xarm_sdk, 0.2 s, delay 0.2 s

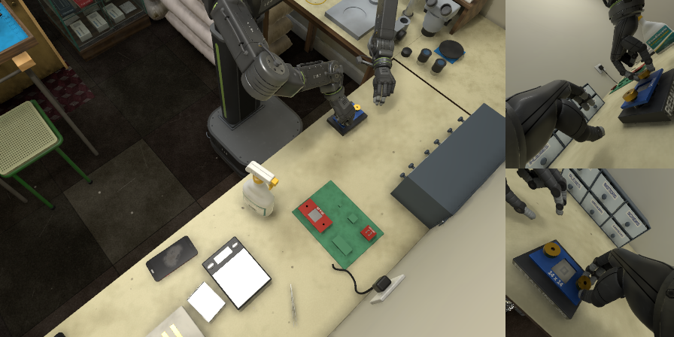R 479 -30 867, -1 0 -100, 99 12 -1, 16, tips 12 24 104, 20 54 105, 5 50 104, -8 35 47, -18 35 43. L 516 114 879, 49 -51 -71, -49 51 -71, 38, tips 13 -14 105, 20 -65 105, 5 -64 105, -8 -34 55, -18 -33 50. Base. Camera 783 -713 1903, -32 29 -90, 67 75 0
right.set_servo_cartesian([479.2, -29.6, 867.5, -179.5, -0.1, 97.1])
right.set_gripper_position(167)
right.move_thumb(11.7, 23.8, 104.3)
right.move_index(20.4, 54.0, 104.9)
right.move_middle(4.8, 50.5, 103.6)
right.move_ring(-8.2, 35.3, 47.4)
right.move_little(-18.2, 34.8, 42.5)
left.set_servo_cartesian([515.5, 113.7, 878.7, -135.1, 0.0, -135.9])
left.set_gripper_position(400)
left.move_thumb(12.8, -13.8, 104.6)
left.move_index(19.8, -64.6, 105.2)
left.move_middle(5.3, -64.2, 105.4)
left.move_ring(-8.2, -33.6, 55.2)
left.move_little(-18.2, -32.8, 49.8)
base.move(0.0, 0.0, 0.0)

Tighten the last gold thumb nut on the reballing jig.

right.set_servo_cartesian([479.6, -27.2, 867.7, -180.0, 0.1, 71.2])
right.set_gripper_position(13)
right.move_thumb(18.6, 43.7, 98.3)
right.move_index(18.9, 45.8, 102.4)
right.move_middle(4.8, 47.5, 103.6)
right.move_ring(-8.2, 36.3, 46.3)
right.move_little(-17.9, 34.8, 42.4)
left.set_servo_cartesian([515.7, 114.3, 878.6, -135.1, 0.0, -135.9])
left.set_gripper_position(402)
left.move_thumb(13.5, -13.7, 104.9)
left.move_index(19.2, -64.1, 105.2)
left.move_ring(-8.2, -33.9, 54.9)
left.move_little(-18.2, -32.7, 49.2)
